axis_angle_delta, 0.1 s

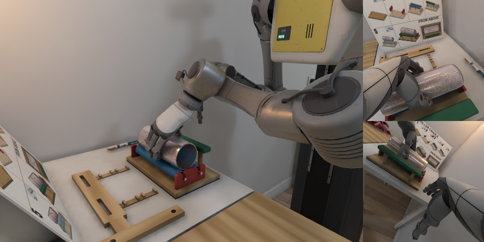R 369 -239 81, 9 3 -100, 94 34 10, 104, tips 9 -10 133, 25 112 135, 7 113 135, -11 113 131. L 513 -22 88, -5 -48 -87, -88 -39 26, 67, tips 12 -10 134, 25 -94 135, 7 -94 135, -11 -93 131. Base. Camera 635 615 351, -25 -93 -28, -97 26 1

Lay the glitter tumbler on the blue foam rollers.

right position: 0.0 0.0 0.0
left position: 0.0 0.0 -0.1; rotation: -0.18 -0.74 0.65 0.1; gripper: 5.2; thumb: 0.0 -2.1 -0.2; index: -0.1 1.1 0.0; middle: 0.0 0.7 -0.1; ring: 0.0 0.3 0.0
base: 0.0 0.0 0.0
